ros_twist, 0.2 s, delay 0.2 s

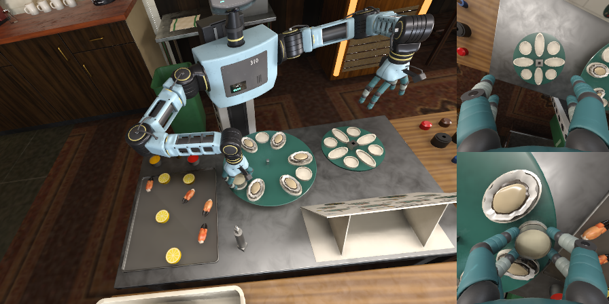R 403 -193 83, 0 0 -100, 18 -98 0, 40, tips 19 -28 130, 19 28 131, -19 28 131, -19 -28 131. L 451 355 272, 0 0 -100, 0 -100 0, 112, tips 19 66 131, 19 -66 131, -19 -66 131, -19 66 131. Base. Camera 864 -310 824, -63 14 -77, 39 91 -15

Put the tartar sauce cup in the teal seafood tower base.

right_twist: {linear: {x: 0.000, y: 0.000, z: 0.000}, angular: {x: 0.00, y: 0.00, z: 0.00}}
right_gripper: {position: 0.058}
right_thumb: {thumb_x: 0.000, thumb_y: -0.012, thumb_z: 0.000}
right_index: {index_x: 0.000, index_y: 0.012, index_z: 0.000}
right_middle: {middle_x: 0.000, middle_y: 0.013, middle_z: 0.000}
right_ring: {ring_x: 0.000, ring_y: -0.015, ring_z: 0.000}
left_twist: {linear: {x: 0.000, y: 0.000, z: 0.000}, angular: {x: 0.00, y: 0.00, z: 0.00}}
left_gripper: {position: 0.112}
left_thumb: {thumb_x: 0.000, thumb_y: 0.000, thumb_z: 0.000}
left_index: {index_x: 0.000, index_y: 0.000, index_z: 0.000}
left_middle: {middle_x: 0.000, middle_y: 0.000, middle_z: 0.000}
left_ring: {ring_x: 0.000, ring_y: 0.000, ring_z: 0.000}
cmd_vel: {linear: {x: 0.000, y: 0.000}, angular: {z: 0.00}}
